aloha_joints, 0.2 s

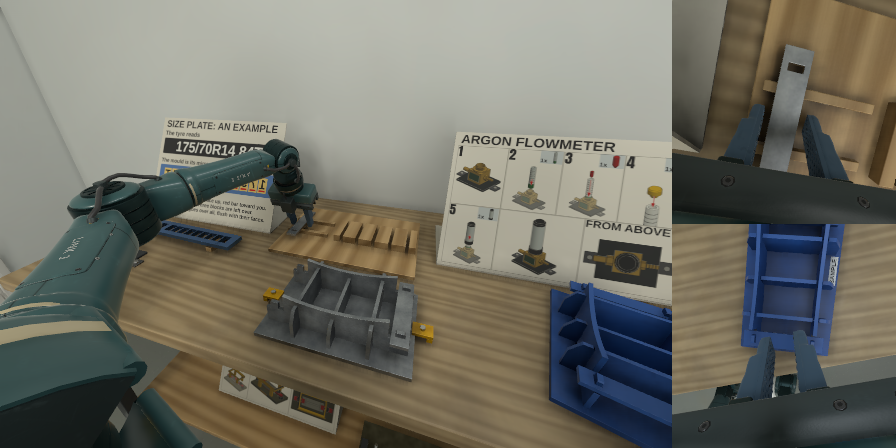R joints 107 48 -75 111 -85 97 49, 453 -172 175, 35 10 -93, 27 -96 0, 20. L joints 93 62 -88 72 -99 75 26, 585 484 30, 36 10 -93, 27 -96 1, 38. Torso joints 261. Base. Head 34 28. Camera 105 51 366, 73 49 -48, 56 -83 0
[1.630, 1.082, -1.538, 1.248, -1.730, 1.315, 0.459, 0.35, 1.861, 0.833, -1.306, 1.935, -1.489, 1.695, 0.851, 0.18, 0.261, 0.000, 0.000, 0.000, 0.589, 0.497]

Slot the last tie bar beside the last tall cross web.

[1.626, 1.083, -1.538, 1.249, -1.731, 1.312, 0.460, 0.35, 1.861, 0.833, -1.306, 1.935, -1.489, 1.695, 0.851, 0.18, 0.261, 0.000, 0.000, 0.000, 0.589, 0.497]
